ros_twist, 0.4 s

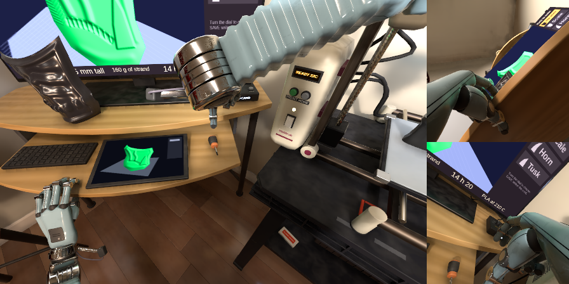R 578 -51 229, 13 -3 -99, 95 -26 14, 89, tips 16 36 127, 26 142 128, 7 142 127, -9 63 71, -21 61 63. L 530 410 -13, 97 14 -22, -21 -2 -98, 24, tips 16 -69 127, 25 -110 127, 6 -110 128, -11 -109 122, -28 -106 106. Head -5 42. Camera 180 -6 473, 74 -6 -67, -9 -100 0

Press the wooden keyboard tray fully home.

right_twist: {linear: {x: 0.000, y: 0.000, z: 0.000}, angular: {x: 0.00, y: 0.00, z: 0.00}}
right_gripper: {position: 0.089}
right_thumb: {thumb_x: 0.000, thumb_y: 0.000, thumb_z: 0.000}
right_index: {index_x: 0.000, index_y: 0.000, index_z: 0.000}
right_middle: {middle_x: 0.000, middle_y: 0.000, middle_z: 0.000}
right_ring: {ring_x: 0.000, ring_y: 0.000, ring_z: 0.000}
right_little: {little_x: 0.000, little_y: 0.000, little_z: 0.000}
left_twist: {linear: {x: 0.025, y: 0.000, z: 0.000}, angular: {x: 0.00, y: 0.00, z: 0.00}}
left_gripper: {position: 0.010}
left_thumb: {thumb_x: 0.000, thumb_y: 0.000, thumb_z: 0.000}
left_index: {index_x: 0.000, index_y: 0.000, index_z: 0.000}
left_middle: {middle_x: 0.000, middle_y: 0.000, middle_z: 0.000}
left_ring: {ring_x: 0.000, ring_y: 0.000, ring_z: 0.000}
left_little: {little_x: 0.000, little_y: 0.000, little_z: 0.000}
head: {pan: 0.00, tilt: 0.00}
